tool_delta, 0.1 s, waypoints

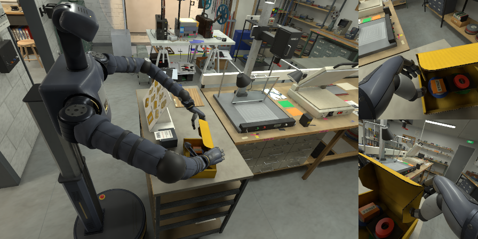R 240 807 705, 20 80 56, 82 -45 35, 39, tips 16 19 124, 21 73 126, 4 72 125, -12 73 122, -27 75 110. L 182 821 937, 1 89 -46, -97 -11 -23, 35, tips 15 -22 124, 21 -72 125, 4 -72 125, -13 -72 121, -28 -75 109. Base. Camera 1860, 5 63 77, 100 -8 0

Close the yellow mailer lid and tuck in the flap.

R500500501500500500490t500508498i500494499m500497499r500494500l500494500 L500500501500500500501t500499500i500501500m500500500r500501500l500501500 B500500500
